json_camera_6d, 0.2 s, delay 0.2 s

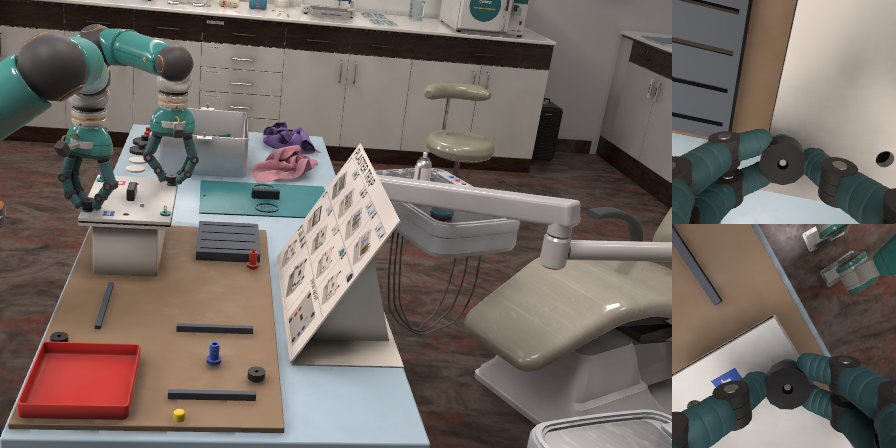R -461 -44 1535, -11 92 37, -93 -23 29, 16, tips 0 -17 145, 12 16 146, -12 17 147. L -343 -102 1712, -10 92 37, -96 2 -30, 15, tips 0 18 144, 12 -15 146, -12 -14 147. Base. Camera 720, 10 -92 -37
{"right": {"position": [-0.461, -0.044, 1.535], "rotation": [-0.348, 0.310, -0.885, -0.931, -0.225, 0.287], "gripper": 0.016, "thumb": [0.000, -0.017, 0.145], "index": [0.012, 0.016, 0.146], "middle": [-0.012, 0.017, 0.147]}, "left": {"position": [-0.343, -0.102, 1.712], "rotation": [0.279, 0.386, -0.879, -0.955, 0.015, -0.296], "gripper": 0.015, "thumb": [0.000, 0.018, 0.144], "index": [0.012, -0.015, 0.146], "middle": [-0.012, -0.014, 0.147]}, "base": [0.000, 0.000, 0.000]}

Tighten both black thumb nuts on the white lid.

{"right": {"position": [-0.460, -0.045, 1.536], "rotation": [-0.342, 0.313, -0.886, -0.933, -0.221, 0.282], "gripper": 0.017, "thumb": [0.000, -0.019, 0.145], "index": [0.012, 0.018, 0.146], "middle": [-0.012, 0.019, 0.147]}, "left": {"position": [-0.345, -0.101, 1.710], "rotation": [0.282, 0.384, -0.879, -0.953, 0.009, -0.301], "gripper": 0.016, "thumb": [0.000, 0.020, 0.145], "index": [0.012, -0.017, 0.146], "middle": [-0.012, -0.016, 0.147]}, "base": [0.000, 0.000, 0.000]}
